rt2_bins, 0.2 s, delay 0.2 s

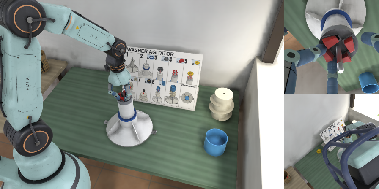R 329 -181 240, -3 -2 -100, 49 -87 0, 48, tips 0 -19 147, 51 30 147, -14 10 146. Base. Camera -355 -545 976, 67 27 -69, 31 -95 -7

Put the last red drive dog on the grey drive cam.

0 128 128 128 128 128 128 155 128 124 127 131 130 128 124 130 128 128 128 128
